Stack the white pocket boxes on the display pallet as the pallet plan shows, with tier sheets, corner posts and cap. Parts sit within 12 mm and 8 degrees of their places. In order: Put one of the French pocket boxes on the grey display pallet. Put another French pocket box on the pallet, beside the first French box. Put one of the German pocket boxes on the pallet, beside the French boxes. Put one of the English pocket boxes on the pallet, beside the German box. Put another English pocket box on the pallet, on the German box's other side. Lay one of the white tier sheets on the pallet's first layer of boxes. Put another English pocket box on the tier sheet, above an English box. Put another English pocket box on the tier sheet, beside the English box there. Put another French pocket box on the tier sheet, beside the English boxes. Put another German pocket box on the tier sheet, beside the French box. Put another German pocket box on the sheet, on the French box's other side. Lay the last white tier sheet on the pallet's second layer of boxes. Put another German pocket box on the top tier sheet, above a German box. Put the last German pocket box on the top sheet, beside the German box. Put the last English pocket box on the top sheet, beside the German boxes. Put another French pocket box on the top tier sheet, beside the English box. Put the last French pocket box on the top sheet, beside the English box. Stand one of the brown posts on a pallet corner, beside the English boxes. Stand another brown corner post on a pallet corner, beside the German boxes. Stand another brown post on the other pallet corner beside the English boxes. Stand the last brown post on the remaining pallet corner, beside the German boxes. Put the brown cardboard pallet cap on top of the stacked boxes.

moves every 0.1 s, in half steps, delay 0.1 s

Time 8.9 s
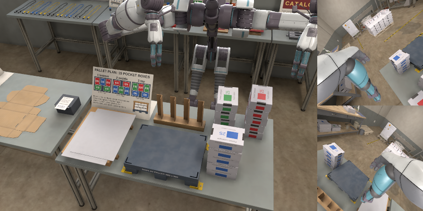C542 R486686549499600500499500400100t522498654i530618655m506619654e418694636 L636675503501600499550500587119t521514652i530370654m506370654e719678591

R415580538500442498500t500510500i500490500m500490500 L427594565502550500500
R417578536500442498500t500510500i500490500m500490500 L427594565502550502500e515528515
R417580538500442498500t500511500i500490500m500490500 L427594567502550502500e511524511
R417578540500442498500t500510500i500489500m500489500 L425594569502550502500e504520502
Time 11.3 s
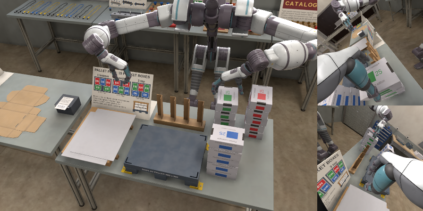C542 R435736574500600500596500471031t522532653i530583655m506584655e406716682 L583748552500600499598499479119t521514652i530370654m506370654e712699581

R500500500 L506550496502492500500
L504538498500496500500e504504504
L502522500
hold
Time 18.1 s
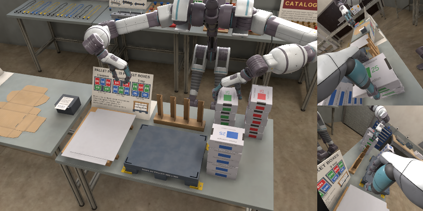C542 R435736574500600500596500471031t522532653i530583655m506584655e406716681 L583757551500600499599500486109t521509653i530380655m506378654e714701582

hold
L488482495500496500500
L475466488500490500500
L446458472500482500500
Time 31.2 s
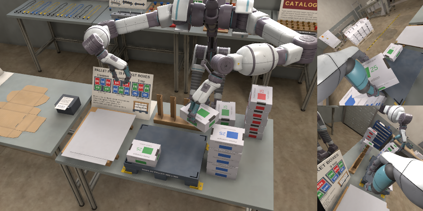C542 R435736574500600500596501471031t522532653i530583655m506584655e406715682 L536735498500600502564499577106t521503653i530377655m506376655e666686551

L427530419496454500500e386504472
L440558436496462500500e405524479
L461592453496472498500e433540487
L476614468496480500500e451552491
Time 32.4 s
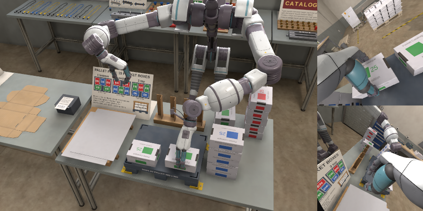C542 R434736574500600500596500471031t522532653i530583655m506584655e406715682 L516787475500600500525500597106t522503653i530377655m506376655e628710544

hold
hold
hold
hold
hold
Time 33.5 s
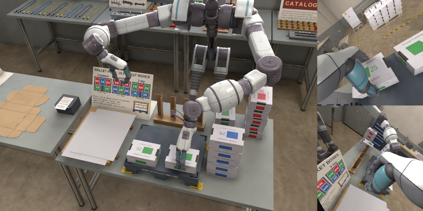C542 R435736574500600500596500471031t522532653i530583655m506584655e406715682 L516788475500600500525500597106t522502653i529377654m506376654e628711544

L500496500
L498502498
L498510498498498498500
L500514498
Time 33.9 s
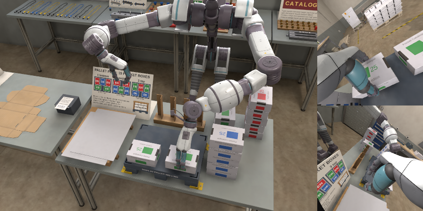C542 R435736574500600500596500471031t522532653i530583655m506584655e406715682 L516789475500600500525500597106t522502653i529377654m506376654e628711544

L500510500500500498500
L502502500
Lt499462499
hold
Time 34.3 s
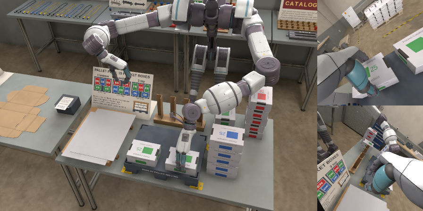C542 R435736574500600500596500471031t522532653i530583655m506584655e406715682 L516792475502600500525500597106t522502653i529377654m506376654e626713544

hold
L500498500t500472501i500516503m501511501
Lt500491501i500505501m500504500
Lt501500500i500499500m499500500
L500496502t501500500m500499500
Lt501500500
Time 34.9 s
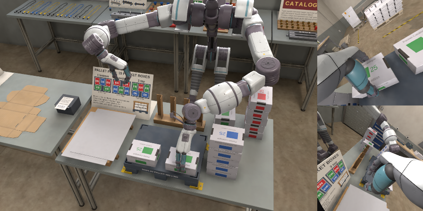C542 R435736574500600500596500471031t522532653i530583655m506584655e406715682 L516792475501600499525500597108t521503653i530376654m506375654e627713544

Lt500500501i500500501m500499500
Lt500502500i500499500m500498500
Lt500508499i500496499m500496500
L502488500t500510498
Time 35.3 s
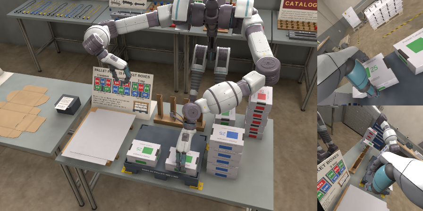C542 R435736574500600500596500471031t522532653i530583655m506584655e406715682 L516791475501600499525500597113t521505653i530372654m506373654e627712544

L502468500t500507499e506476498
L510436501t500502500i500501500e518458497
L522410502e530450496
L542400505e552448500
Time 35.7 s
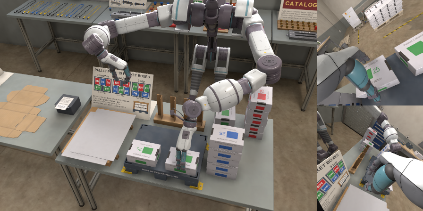C542 R435736574500600500596500471031t522532653i530583655m506584655e406715682 L516787475501600499525500597119t521515651i530369653m506370654e628708544

L558396506500502500500e566446503
L570398505e576446507
L576402507502502500500e579450512
L582406508e581454516
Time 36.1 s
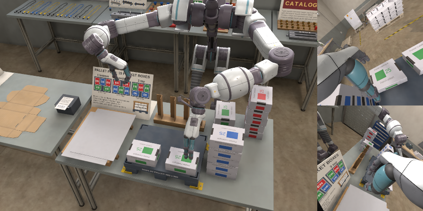C542 R435736574500600500596500471031t522532653i530583655m506584655e406715682 L525767476501600498526501597119t521514652i530370653m506369654e641698544

L584408508502502500500e583456520
L596424509502502500500e592464526
L608444509502502500500e602478533
L612470510502502500500e602488537
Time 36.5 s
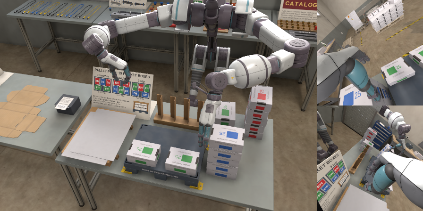C542 R435736574500600500596500471031t522532653i530583655m506584655e406715682 L544747478501600498527501596119t521514652i530370653m506369654e659689548

L608490509
L588508506502502500500
L562520504
L532520504
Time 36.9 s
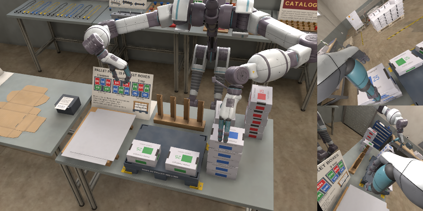C542 R435736574500600500596500471031t522532653i530583655m506584655e406715682 L566743480500600499528501596119t521514652i530370653m506369654e678689556

L512512501
hold
hold
L502500500
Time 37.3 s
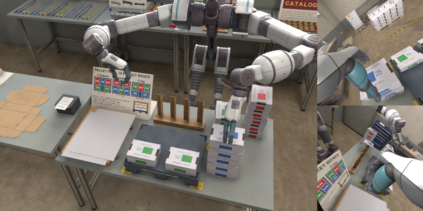C542 R435736574500600500596500471031t522532653i530583655m506584655e406715682 L570746480500600499528501596119t521514652i530370653m506369654e681690557

hold
hold
hold
L498500500
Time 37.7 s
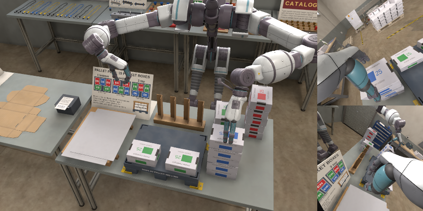C542 R435736574500600500596500471031t522532653i530583655m506584655e406715682 L570746480500600499528501596119t521514652i530370653m506369654e681690558

hold
L498500500
hold
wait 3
L500516500502496500500
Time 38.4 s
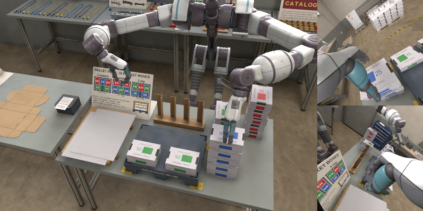C542 R435736574500600500596500471031t522532653i530583655m506584655e406715682 L570746480500600499528501596119t521514652i530370653m506369654e681690557

L500530500502492500500
L500542500e498514498
L498538500500496500500e496508498
L500534500
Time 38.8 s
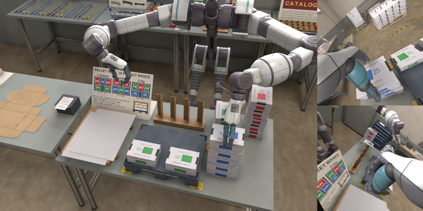C542 R435736574500600500596500471031t522532653i530583655m506584655e406715682 L570752480500600500525500597119t521514652i530370653m506369654e680692557

L500524500
hold
L500506500
L500500500
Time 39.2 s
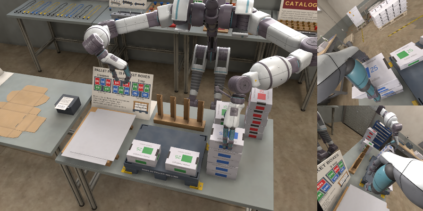C542 R435736574500600500596500471031t522532653i530583655m506584655e406715682 L570756480500600500524500597119t521514652i530370653m506369654e680694557

hold
Lt500496501i500501501m500501500
Lt500491502i500509502m500504500
Lt500491501i500509501m500505500
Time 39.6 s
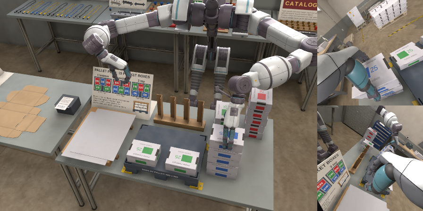C542 R435736574500600500596500471031t522532653i530583655m506584655e406715682 L570757480500600500524500597119t521511652i530371654m506370654e680694557

Lt500496500i500501500m500505500
Lt500501500m500505500
Lt500501500m500505500
Lt500498501i500501501m499500500
Lt500482502i500511502m500504500
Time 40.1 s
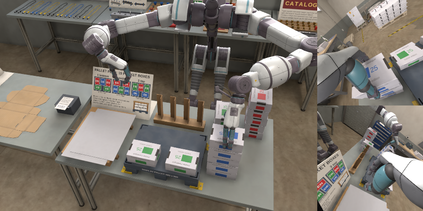C542 R435736574500600500596500471031t522532653i530583655m506584655e406715682 L570757480500600500524500597114t521509653i530374654m506376654e680694557

Lt501469502i500520503m500508500
Lt501461501i499526503m500513501
hold
Lm500513501
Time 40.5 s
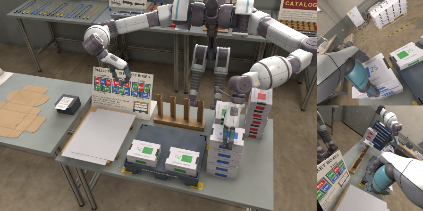C542 R435736574500600500596500471031t522532653i530583655m506584655e406715682 L570757480500600500524500597106t521504653i530378655m506377655e680694557

hold
Li500522503
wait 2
L494488502500502500500
L488468505500508500500
L471456514500518500500
L456456525500528502500e488480495
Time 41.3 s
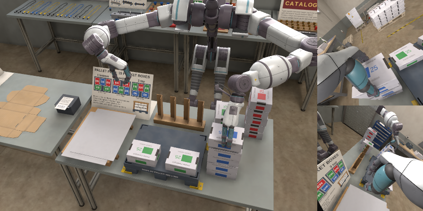C542 R435736574500600500596500471031t522532653i530583655m506584655e406715682 L569755481500600500526500596106t521503653i530378655m506377655e680694557

L439470538500540502500e484488493
L427480543500548500500e481496491
L419492545500552500500e471504486
L417496544500554502500e465506484
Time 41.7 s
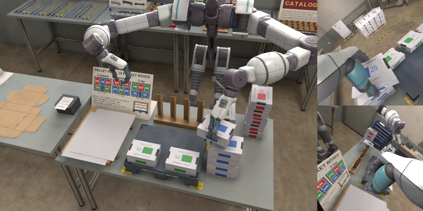C542 R435736574500600500596500471031t522532653i530583655m506584655e406715682 L556749488500600500554500584106t521503653i530378655m506377655e677691555

L419496545500554502500e463506483
L421496547500554502500e455510481
L419500546502554502500e451512481
L419510546502554502500e441520478
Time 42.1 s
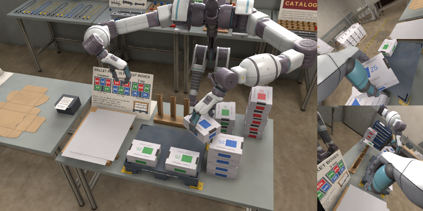C542 R435736574500600500596500471031t522532653i530583655m506584655e406715682 L539749497500600500582500557106t521503653i530378655m506377655e669693552

L417524544500554502500e439530480
L419542546500554500500e431540479
L419554546500554500500e425548481
L419560546502552500500e421554485
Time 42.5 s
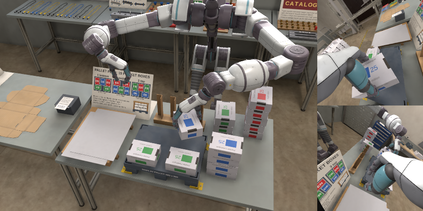C542 R435736574500600500596500471031t522532653i530583655m506584655e406715682 L522756507501600500598499522106t521503653i530378655m506377655e657698548

L421560545500552502500e419554488
L425562545500550502500e416554492
L439576538500540500500e426558497
L456592525500528500500e442560502
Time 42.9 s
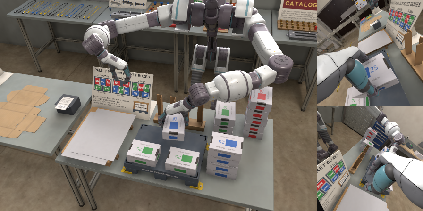C542 R435736574500600500596500471031t522532653i530583655m506584655e406715682 L508768515500600500599500489106t521503653i530378655m506377655e640710545

L477592514500516500500e466554506
L494572506e485540507
L500538502e496522504
L502514502e502508502
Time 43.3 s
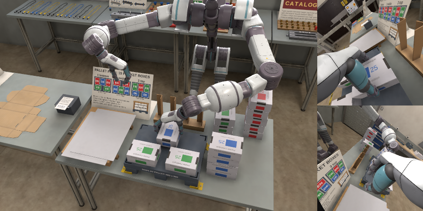C542 R435736573500600500596500471031t522532653i530583655m506584655e406715682 L502788518501600501597500476106t521503653i530378655m506377655e631721546

Le502500500
hold
hold
L502496500
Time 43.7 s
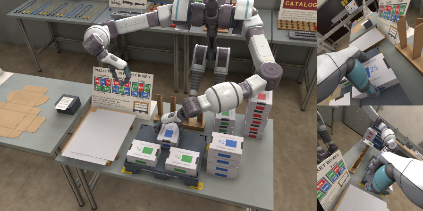C542 R435736574500600500596500471031t522532653i530583655m506584655e406715682 L502789518500600500597500476106t521503653i530378655m506377655e631722546

hold
hold
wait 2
L502494502
hold
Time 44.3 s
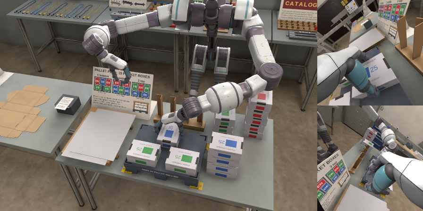C542 R435736574500600500596500471031t522532653i530583655m506584655e406715682 L502789518500600500597500476106t521503653i530378655m506377655e631722546

hold
L500494500
L498494498
L497500488498500502500
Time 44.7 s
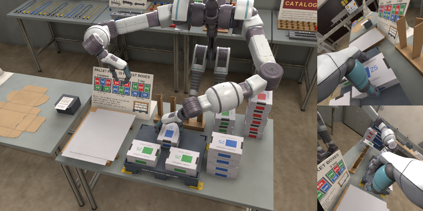C542 R435736574500600500596500471031t522532653i530583655m506584655e406715682 L502789518500600500597500476106t521503653i530378655m506377655e631722546

L497508480
L497512482
L499510492
L498502498
